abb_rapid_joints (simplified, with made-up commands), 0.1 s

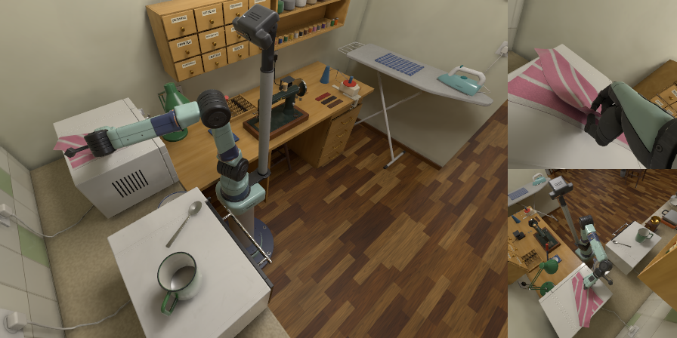R joints -22 11 -43 89 -51 75 89, 433 -283 29, -4 -34 -94, -12 -93 35, 0, tips 18 35 107, 20 48 107, 6 45 63, -10 43 56, -22 42 51. Camera 391 637 711, -40 -51 -77, -79 62 0
MoveAbsJ [-22.5,11.1,-42.5,89.4,-50.5,74.9,89.4], v10, fine, tool0;
g_MoveTo 0.0;
Set_thumb [18.1,34.6,106.9];
Set_index [19.8,47.5,107.0];
Set_middle [6.4,44.9,62.7];
Set_ring [-10.4,42.9,55.8];
Set_little [-21.9,42.2,50.7];

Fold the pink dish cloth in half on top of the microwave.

MoveAbsJ [-26.5,0.0,-40.5,98.6,-57.8,69.9,87.7], v500, fine, tool0;
Set_thumb [19.5,52.7,93.9];
Set_index [24.5,29.7,91.6];
Set_middle [6.3,44.6,62.8];
Set_ring [-10.7,43.2,55.7];
Set_little [-21.2,41.3,51.3];
